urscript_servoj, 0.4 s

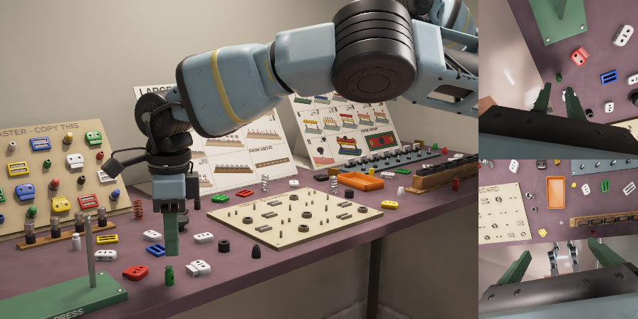R joints 126 14 -66 88 95 -115 76, 497 -47 255, 0 0 -100, 0 -100 0, 110. L joints -24 123 22 61 128 -69 37, 529 616 72, 2 -2 -100, 78 -62 2, 28. Torso joints 355. Base. Camera -87 1073 397, 69 -68 -24, -70 -71 0
servoj([2.2063, 0.2522, -1.1596, 1.5359, 1.6595, -2.0086, 1.3237]) # right
rq_move(0) # right
servoj([-0.4265, 2.1497, 0.3834, 1.0595, 2.2327, -1.1956, 0.6439]) # left
rq_move(190) # left
set_torso([0.355])
set_base([0.000, 0.000, 0.0000])

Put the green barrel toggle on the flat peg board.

servoj([2.2059, 0.2520, -1.1595, 1.5348, 1.6597, -2.0082, 1.3228]) # right
servoj([-0.4798, 2.1732, 0.3931, 1.0162, 2.2444, -1.1886, 0.6451]) # left
set_base([0.000, 0.000, 0.0001])
